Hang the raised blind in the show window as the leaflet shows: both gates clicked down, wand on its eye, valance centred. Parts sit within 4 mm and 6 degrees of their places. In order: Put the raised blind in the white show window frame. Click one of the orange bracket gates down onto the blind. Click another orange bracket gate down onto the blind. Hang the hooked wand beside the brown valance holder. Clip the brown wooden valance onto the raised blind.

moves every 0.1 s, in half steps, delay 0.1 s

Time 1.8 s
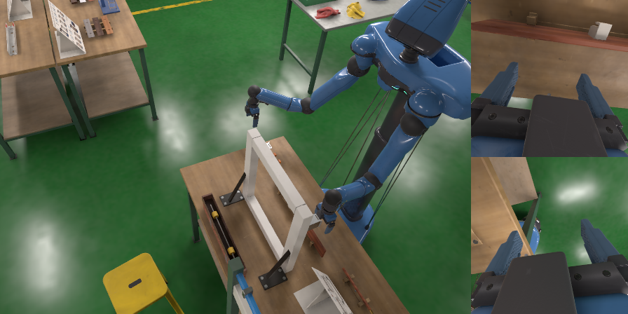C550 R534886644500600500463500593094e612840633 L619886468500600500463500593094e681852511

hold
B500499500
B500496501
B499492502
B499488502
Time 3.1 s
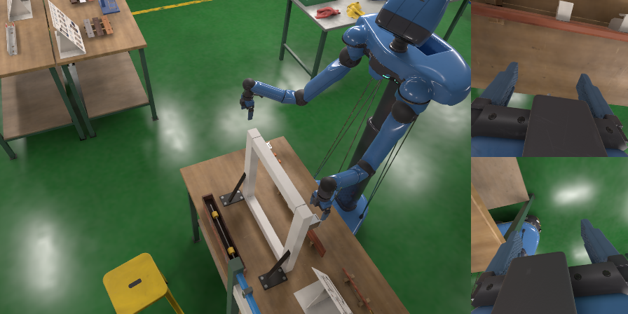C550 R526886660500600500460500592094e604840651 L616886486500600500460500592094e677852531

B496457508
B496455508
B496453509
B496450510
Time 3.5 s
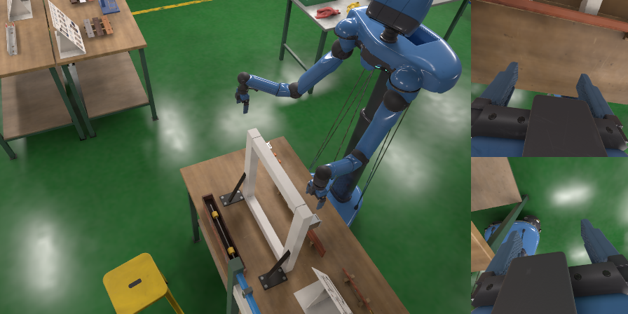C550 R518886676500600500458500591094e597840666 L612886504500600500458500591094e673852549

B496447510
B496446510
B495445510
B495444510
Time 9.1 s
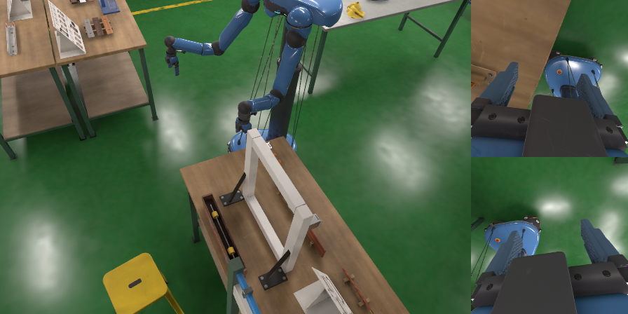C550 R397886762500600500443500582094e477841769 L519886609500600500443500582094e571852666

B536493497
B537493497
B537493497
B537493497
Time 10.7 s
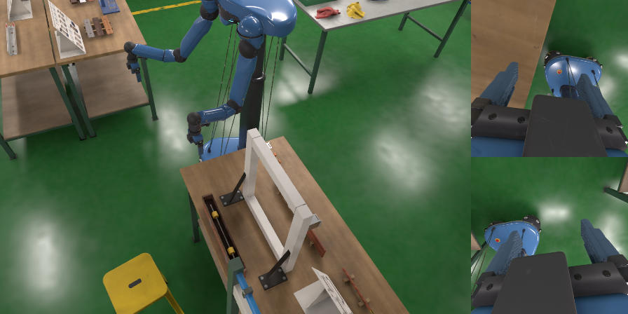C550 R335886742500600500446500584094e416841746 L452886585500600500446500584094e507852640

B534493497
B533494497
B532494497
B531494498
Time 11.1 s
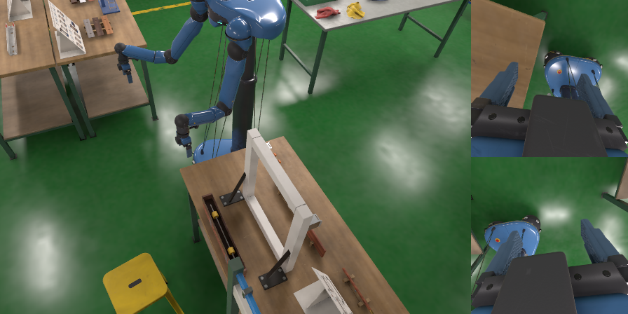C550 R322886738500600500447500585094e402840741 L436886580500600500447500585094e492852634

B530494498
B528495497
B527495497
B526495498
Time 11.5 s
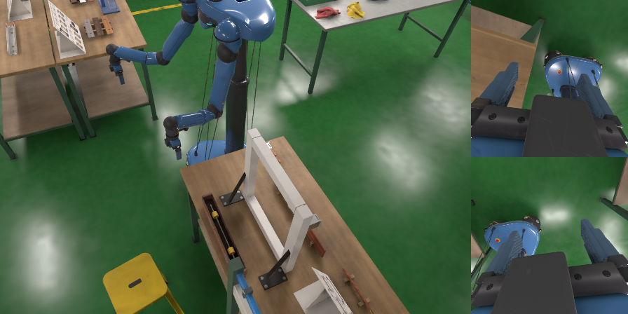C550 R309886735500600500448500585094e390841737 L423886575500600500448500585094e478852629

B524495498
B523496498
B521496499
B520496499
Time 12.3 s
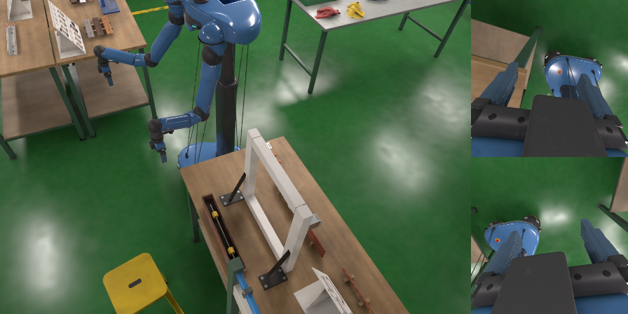C550 R293886730500600500448500586094e372840731 L405886570500600500449500586094e459852623

B511498499
B510498499
B508498500
B506499500
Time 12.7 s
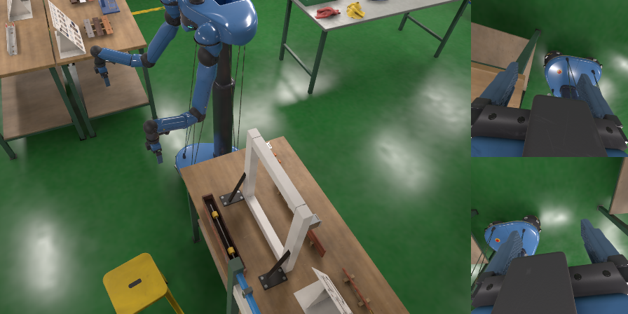C550 R287886729500600500449500586094e367840730 L399886568500600500449500586094e454852621

B504499500
hold
hold
hold
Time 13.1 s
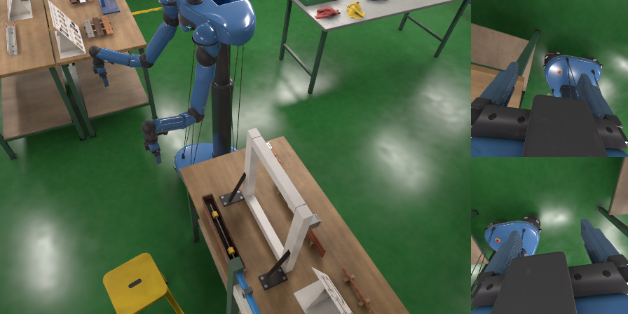C550 R286886728500600500449500586094e365840729 L397886567500600500449500586094e452852620

L516496484498492502490
L533494462494484501472
L550492442490478503500
L564492430487472504460
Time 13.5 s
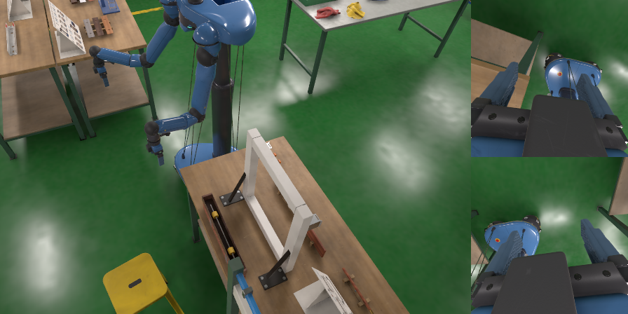C550 R286886728500600500449500586094e365840729 L403885562499600496442503581094e453852620

L573490423487466504460
L575488421486466502460
L576486419484466502469
L578486420485466504469
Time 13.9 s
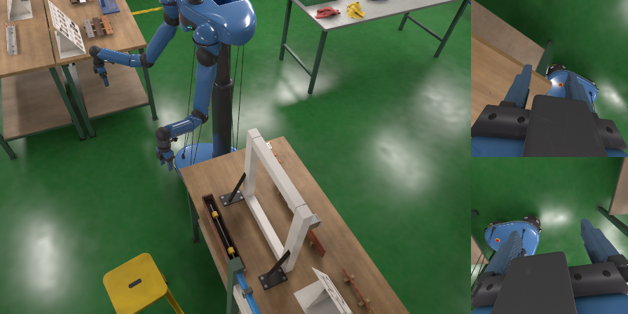C550 R286886728500600500449500586094e365841729 L419883545499599486423508564054e457852618

L577486422485466504500
L577486422483466504465
L579486422483466504500
L581484422483466504500
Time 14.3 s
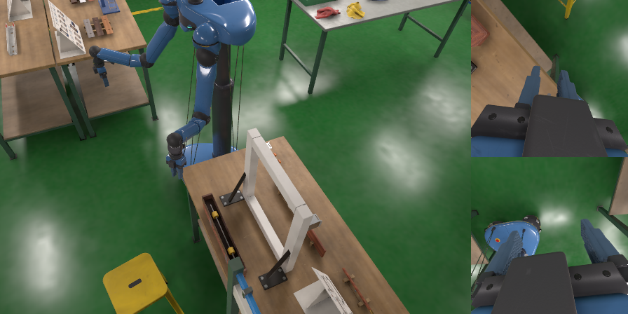C550 R286886728500600500449500586094e365841729 L436880527500597475409511541022e461851613

L581484424484466502500
L581482426484466502500
L583482427483466504500
L583482427481466504500
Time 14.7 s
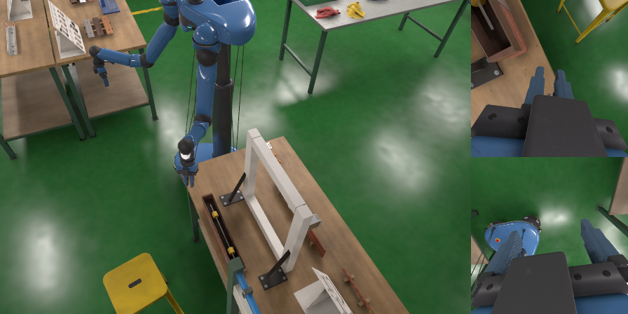C550 R286886728500600500449500586094e365841729 L452877513505594465402512518019e464850606

L582482429481466504500
L582482429483468506500
L585482427483468506500
L584482429483466504500
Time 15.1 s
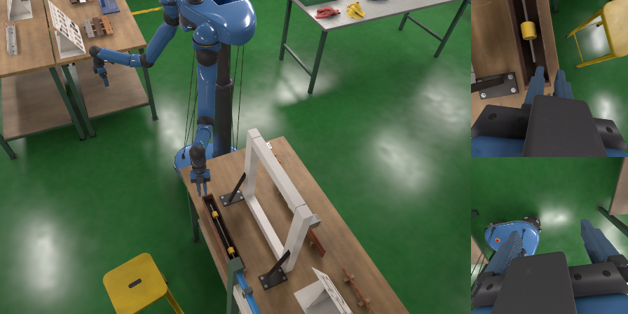C550 R286886728500600500449500586094e365840729 L473873495512588455401507488019e468846598

L580482432483466504500
L573484435485470504500
L559486450488476502500
L541488465490484501500
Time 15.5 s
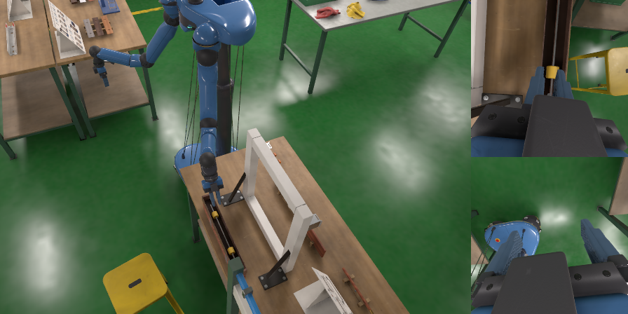C550 R286886728500600500449500586094e365841729 L490869480521583449407502464019e472841588

L521494483494492501500
L505496495
hold
hold
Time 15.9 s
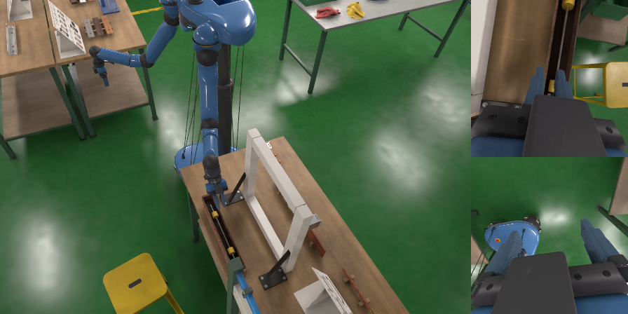C550 R286886728500600500449500586094e365841729 L494868477523582447409500459019e474839585

hold
hold
L508512485
L514524470
L522530455
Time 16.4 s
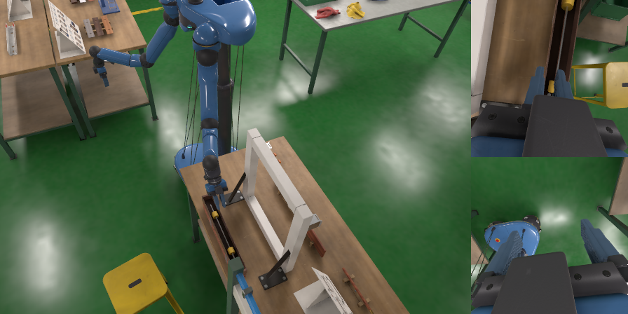C550 R286886728500600500449500586094e365841729 L494869476523582447409500459019e474838584

L528538445
L528542443
L523542449500500500500
L517536466
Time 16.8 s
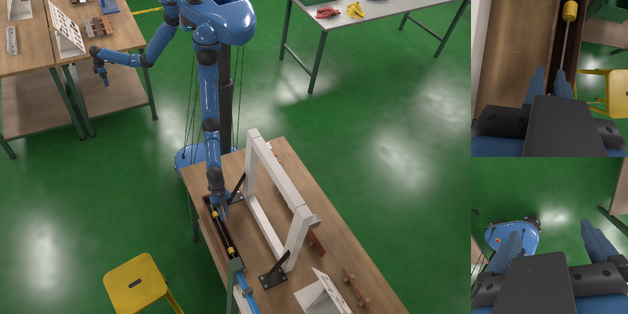C550 R286886728500600500449500586094e365841729 L500878464523582448409500459019e477829574

L511532479
L508530485
L506526489
L503514492
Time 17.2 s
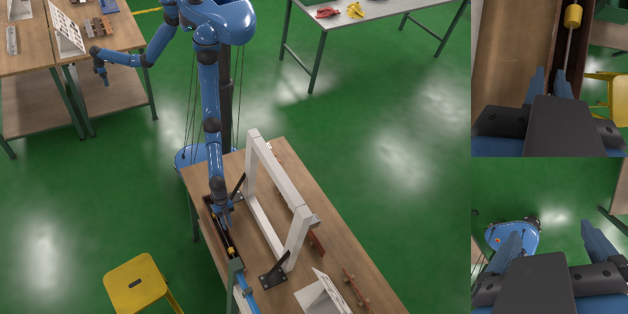C550 R286886728500600500449500586094e365841729 L503886458524582448409500459019e479820566

hold
L500500500
L500500502500500500481
hold
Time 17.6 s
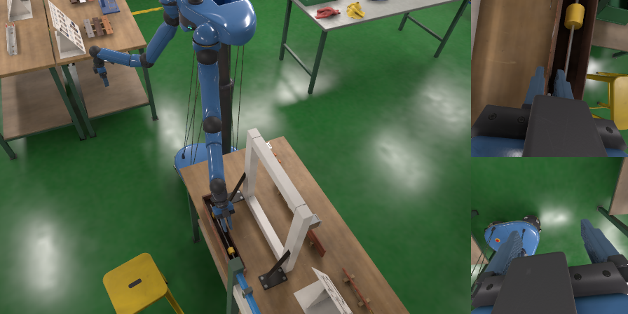C550 R286886728500600500449500586094e365841729 L503888457523582448409500459019e479817564

hold
hold
hold
hold
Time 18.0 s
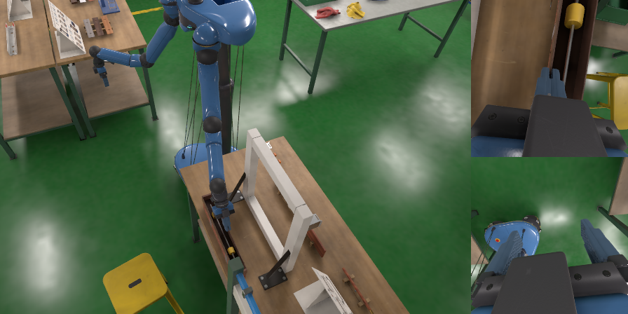C550 R286886728500600500449500586094e365841729 L503888457524582447409500459002e479817564

hold
L500492500
L500480500
L500464500
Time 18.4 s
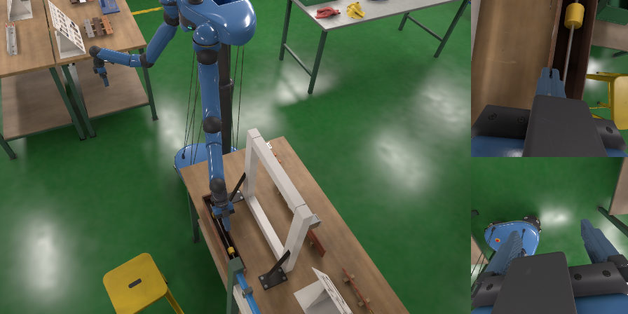C550 R286886728500600500449500586094e365841729 L503887457524582448409500459002e479818564

L500452498
L500450502
L499458504
L500474502
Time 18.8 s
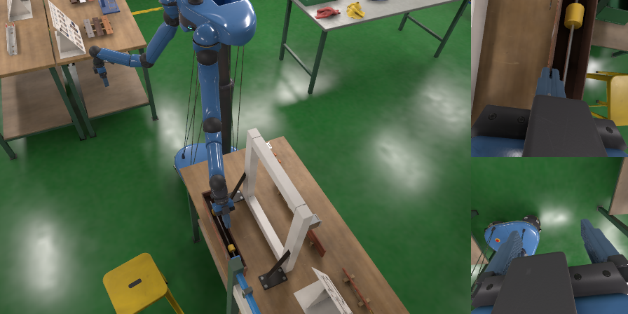C550 R286886728500600500449500586094e365841729 L503879457524583449409501459002e479820566

hold
hold
hold
hold
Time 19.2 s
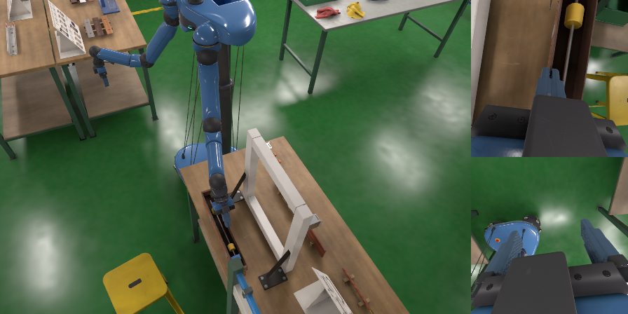C550 R286886728500600500449500586094e365841729 L503878457524582448409501459002e479821567

hold
L500490502
L500488502
L500490502498500502500
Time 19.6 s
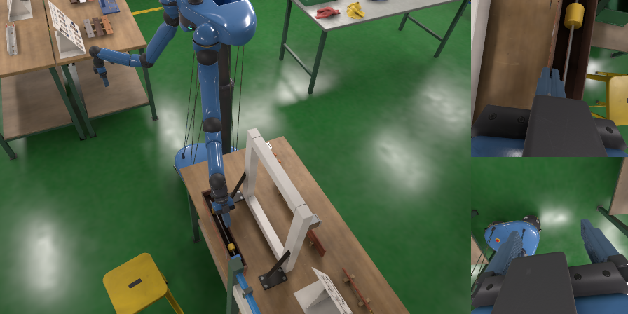C550 R286886728500600500449500586094e365841729 L503878457524582448409501459002e479821567

hold
hold
hold
L502470500
L508444497
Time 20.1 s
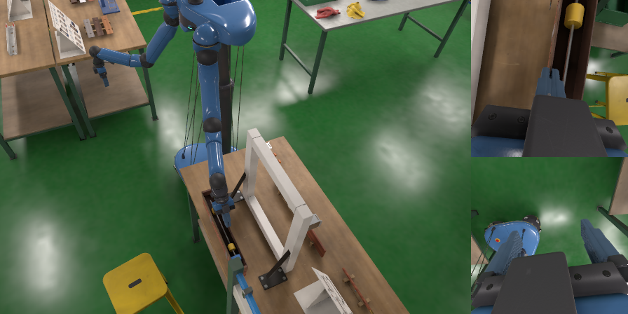C550 R286886728500600500449500586094e365841729 L503878457524582448409500459002e479821567

L513420492498498500500
L517406490
L520394489498500498500
L522392489
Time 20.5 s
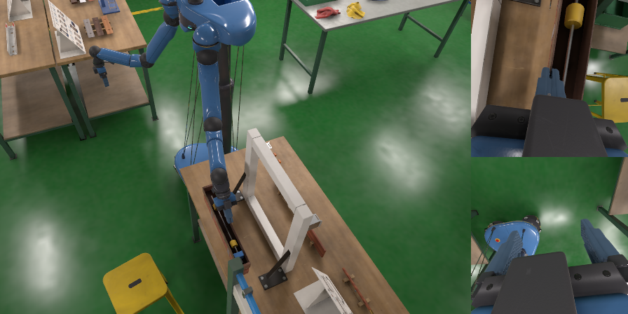C550 R286886728500600500449500586094e365840729 L506863455524583449409501459002e480818565

L522390489498498498500
L523390491498498498500
L523390493498498498500
L523390495498498498500
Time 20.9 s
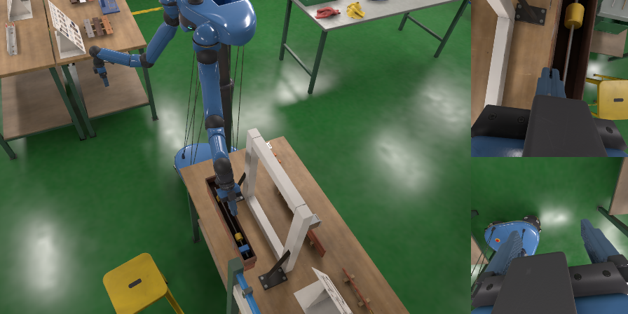C550 R286886728500600500449500586094e365841729 L510843453526583450409503458002e483809559

L525388495499500496500
L527390496499500496500
L527390498
L528390500498498498500
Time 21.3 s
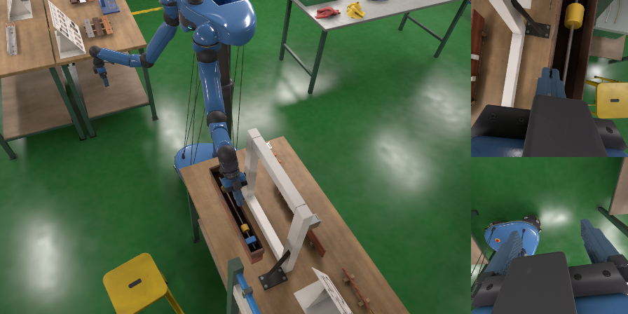C550 R286886728500600500449500586094e365841729 L516817451528583452410506458002e486796553

L530390502499498496500
L530392504497498494500
L531392506497500494500
L535392511499500494500
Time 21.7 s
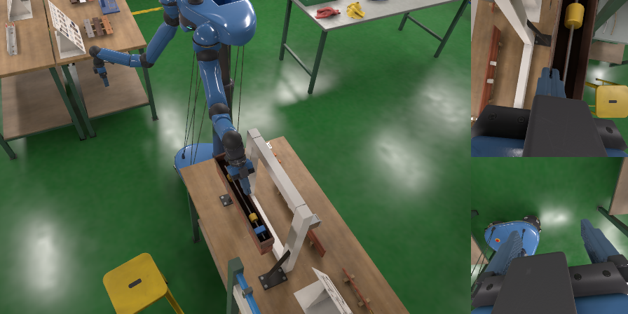C550 R286886728500600500449500586094e365841729 L523795451531582453410509457002e489780550

L539392513499498494500
L538394515497498494500
L542396520497500492500
L547398527497498490500
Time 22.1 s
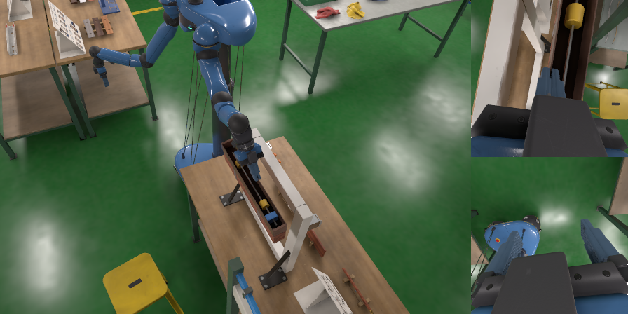C550 R286886728500600500449500586094e365841729 L531772453536581453411514456002e493761549

L550402533498498488500
L553406540500500488500
L558416548500500488500
L563426555496498485500
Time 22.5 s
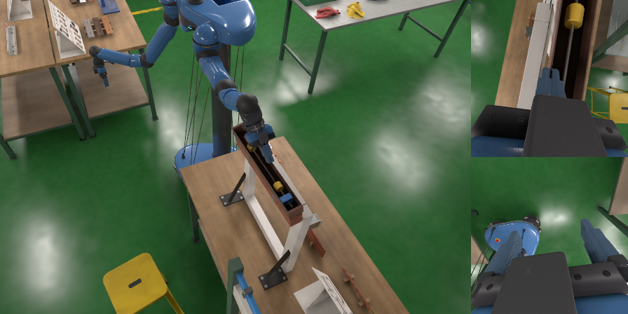C550 R286886728500600500449500586094e365841729 L543752459542578454413522456002e497747552

L570444562496498483500
L576462567498500486500
L578492565497500490500
L576518561
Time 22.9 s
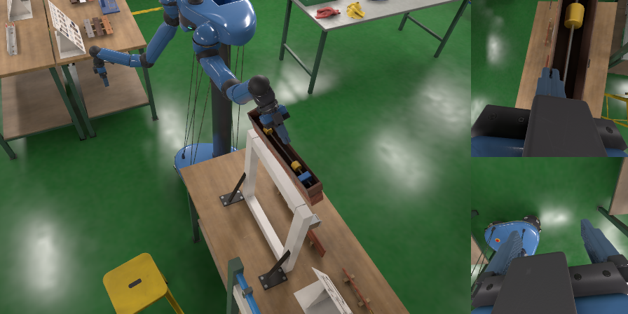C550 R286886728500600500449500586094e365841729 L558740472551573453415531456002e505751554

L569546554498500502500
L562566545497500504500
L554580536497500508500
L545584528497500510500
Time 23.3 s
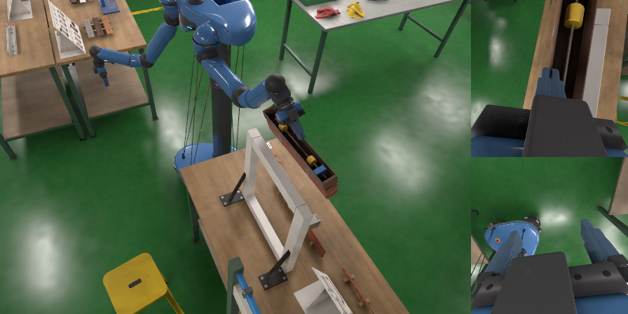C550 R286886728500600500449500586094e365841729 L574750484550572452415530456002e516766559

L539588526498500512500
L534592521498500512500
L530592518498500512500
L528594516498500514500
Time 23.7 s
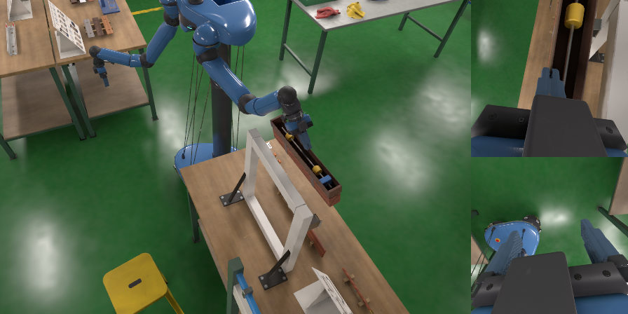C550 R286886728500600500449500586094e365840729 L583771488544575450413522457002e523781565

L526594514498502516500
L525596511498502516500
L521594511498500516500
L517590508498500516500
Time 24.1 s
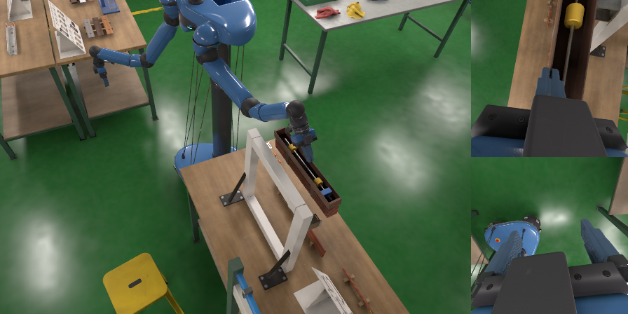C550 R286886728500600500449500586094e365840729 L589791490535579449410513457002e526791571

L511580506498500514500
L502562502499500510500
L486536496499500506500
L477514493497502504500
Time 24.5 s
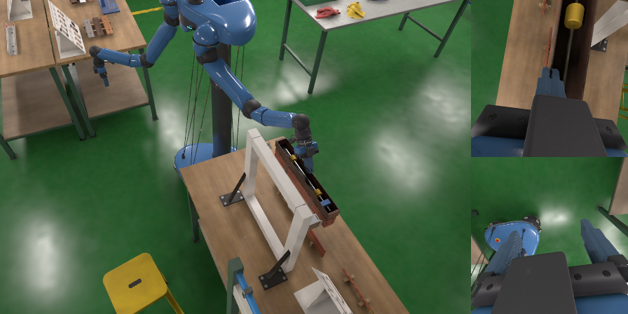C550 R286886728500600500449500586094e365841729 L593812491527581448410503457002e528797575

L480500495
L490492501498500502500
hold
L499492504
